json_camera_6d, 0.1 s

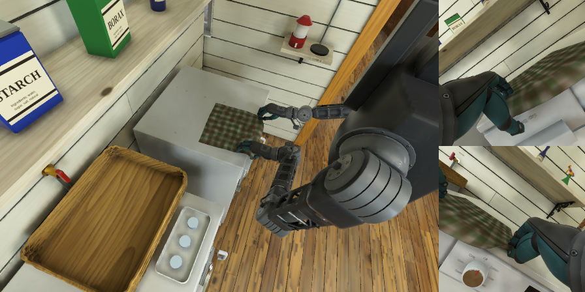R 226 -150 1190, -59 31 75, -74 -59 -33, 0, tips 15 45 122, 21 54 126, 3 60 125, -12 47 120. L 128 31 1073, -58 31 75, 74 59 33, 72, tips 15 -3 124, 21 -90 126, 4 -90 125, -13 -91 121. Base. Camera 860, 9 -59 -80
{"right": {"position": [0.226, -0.150, 1.190], "rotation": [-0.339, 0.743, -0.577, -0.736, -0.591, -0.329], "gripper": 0.000, "thumb": [0.015, 0.045, 0.122], "index": [0.021, 0.054, 0.126], "middle": [0.003, 0.060, 0.125], "ring": [-0.012, 0.047, 0.120]}, "left": {"position": [0.128, 0.031, 1.073], "rotation": [0.341, -0.746, 0.572, 0.740, 0.588, 0.325], "gripper": 0.072, "thumb": [0.015, -0.003, 0.124], "index": [0.021, -0.090, 0.126], "middle": [0.004, -0.090, 0.125], "ring": [-0.013, -0.091, 0.121]}, "base": [0.000, 0.000, 0.000]}

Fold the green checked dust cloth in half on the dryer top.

{"right": {"position": [0.227, -0.146, 1.194], "rotation": [-0.339, 0.740, -0.581, -0.742, -0.590, -0.318], "gripper": 0.000, "thumb": [0.019, 0.072, 0.107], "index": [0.019, 0.034, 0.116], "middle": [0.004, 0.047, 0.120], "ring": [-0.012, 0.047, 0.120]}, "left": {"position": [0.128, 0.035, 1.074], "rotation": [0.341, -0.744, 0.574, 0.745, 0.586, 0.318], "gripper": 0.070, "thumb": [0.015, -0.003, 0.124], "index": [0.021, -0.089, 0.125], "middle": [0.004, -0.088, 0.125], "ring": [-0.013, -0.091, 0.121]}, "base": [0.000, 0.000, 0.000]}
